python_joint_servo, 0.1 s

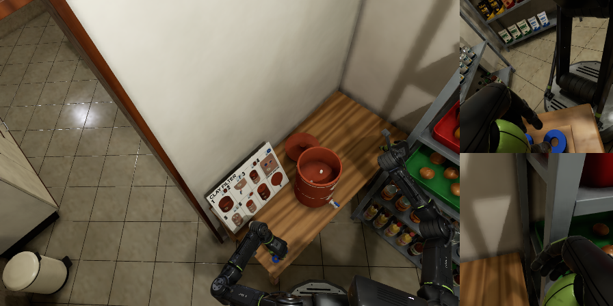R joints 76 22 -53 69 17 -96 114, 710 -238 386, 56 14 -82, 24 -97 0, 50, tips 15 14 124, 21 79 125, 4 79 125, -13 80 121, -28 82 109. L joints 18 53 -37 101 90 -88 -85, 293 253 64, -12 6 -99, 43 90 0, 9, tips 15 -29 125, 16 -63 126, 6 -44 74, -10 -40 66, -21 -39 60. Torso joints 470. Base. Camera 21 265 1645, 47 13 -88, 4 -99 -13
right.servo_j([1.334, 0.377, -0.933, 1.206, 0.300, -1.671, 1.985])
right.gripper.move(0.050)
right.move_thumb(0.015, 0.014, 0.124)
right.move_index(0.021, 0.079, 0.125)
right.move_middle(0.004, 0.079, 0.125)
right.move_ring(-0.013, 0.080, 0.121)
right.move_little(-0.028, 0.082, 0.109)
left.servo_j([0.308, 0.917, -0.652, 1.758, 1.563, -1.538, -1.477])
left.gripper.move(0.009)
left.move_thumb(0.015, -0.029, 0.125)
left.move_index(0.016, -0.063, 0.126)
left.move_middle(0.006, -0.044, 0.074)
left.move_ring(-0.010, -0.040, 0.066)
left.move_little(-0.021, -0.039, 0.060)
torso.move(0.470)
base.move(0.000, 0.000, 0.000)

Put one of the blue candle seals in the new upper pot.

right.move_thumb(0.015, 0.014, 0.125)
left.gripper.move(0.035)
left.move_thumb(0.015, -0.012, 0.125)
left.move_index(0.015, -0.081, 0.125)
left.move_ring(-0.010, -0.041, 0.066)
